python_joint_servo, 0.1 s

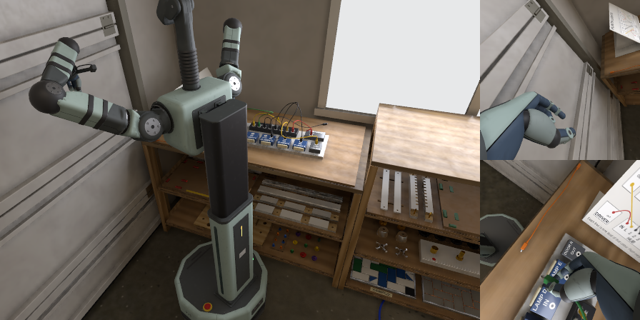R joints 151 39 -35 123 12 -17 -52, 230 -428 177, -68 4 -73, 73 5 -68, 1, tips 16 30 105, 13 50 106, 6 38 53, -8 36 46. L joints 163 56 56 114 69 -25 -50, 435 245 502, 0 0 -100, -93 36 0, 11, tips 13 -23 105, 13 -56 105, 5 -36 62, -8 -34 55. Torso joints 840. Base. Camera -792 718 996, 53 -61 -58, -77 -64 -3
right.servo_j([2.630, 0.674, -0.609, 2.149, 0.211, -0.293, -0.915])
right.gripper.move(0.001)
right.move_thumb(0.016, 0.030, 0.105)
right.move_index(0.013, 0.050, 0.106)
right.move_middle(0.006, 0.038, 0.053)
right.move_ring(-0.008, 0.036, 0.046)
left.servo_j([2.849, 0.972, 0.981, 1.985, 1.211, -0.441, -0.865])
left.gripper.move(0.011)
left.move_thumb(0.013, -0.023, 0.105)
left.move_index(0.013, -0.056, 0.105)
left.move_middle(0.005, -0.036, 0.062)
left.move_ring(-0.008, -0.034, 0.055)
torso.move(0.840)
base.move(0.000, 0.000, 0.000)

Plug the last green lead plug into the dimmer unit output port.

right.servo_j([2.594, 0.614, -0.540, 2.132, 0.273, -0.257, -0.766])
right.gripper.move(0.000)
right.move_thumb(0.016, 0.041, 0.101)
right.move_index(0.015, 0.038, 0.102)
left.servo_j([2.848, 0.972, 0.981, 1.985, 1.211, -0.441, -0.865])
left.move_thumb(0.014, -0.022, 0.104)
